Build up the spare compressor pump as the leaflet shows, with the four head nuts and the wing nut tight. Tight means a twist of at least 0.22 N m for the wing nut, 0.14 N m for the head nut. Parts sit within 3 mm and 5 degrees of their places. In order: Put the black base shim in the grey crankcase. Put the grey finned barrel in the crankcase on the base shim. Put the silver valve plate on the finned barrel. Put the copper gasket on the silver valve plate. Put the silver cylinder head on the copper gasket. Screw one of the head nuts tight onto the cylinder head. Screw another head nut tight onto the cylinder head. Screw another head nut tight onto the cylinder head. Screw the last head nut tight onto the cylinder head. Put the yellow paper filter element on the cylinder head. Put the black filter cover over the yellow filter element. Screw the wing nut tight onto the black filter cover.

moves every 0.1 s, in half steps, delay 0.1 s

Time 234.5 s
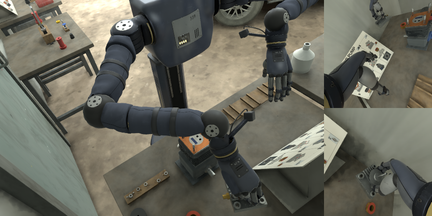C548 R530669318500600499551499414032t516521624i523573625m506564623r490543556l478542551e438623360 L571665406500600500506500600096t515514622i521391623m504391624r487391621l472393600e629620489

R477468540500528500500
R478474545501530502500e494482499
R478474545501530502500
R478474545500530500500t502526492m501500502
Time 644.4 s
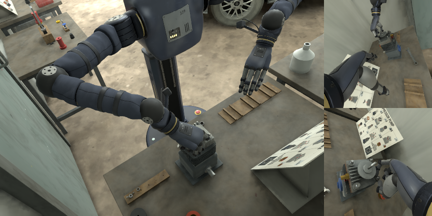C548 R500677358500600500597500477000t508536606i527556608m506545570r490541562l478541556e402612384 L555666416486598487550518585096t515514622i521391623m504391624r487391621l472393600e621624507

hold
Rt506504498i496496497
hold
Rt507504497i496496497
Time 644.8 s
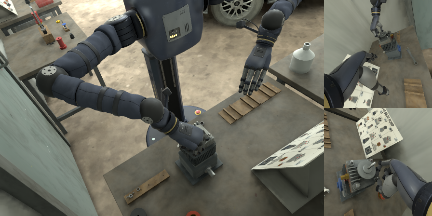C548 R500677358500600500597500477000t510536607i526555609m506545570r490541562l478541556e402612384 L555666416486598487550518585096t515514622i521391623m504391624r487391621l472393600e621624507

Rt507505497i496495497
Rt507505497i496495497
Rt506506497i497495497
Rt505506497
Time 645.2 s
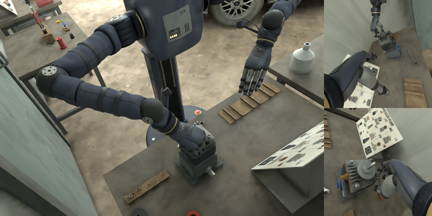C548 R500677357500600500597500477001t516535607i521557609m506545570r490541562l478541556e402612384 L555666416486598487550518585096t515514622i521391623m504391624r487391621l472393600e621624507

Rt503500500i499500500
Rt502499499i499503499
Rt502498499i499505499
Rt499498500i500504500
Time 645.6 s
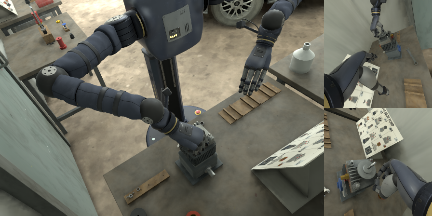C548 R500677358500600501597500477002t519534606i518558609m506545570r490541562l478541556e402612384 L555666416486598487550518585096t515514622i521391623m504391624r487391621l472393600e621624507

Rt495499500i505502500
Rt490500500i509498500
Rt489502500i510496500
R500500500i505495500
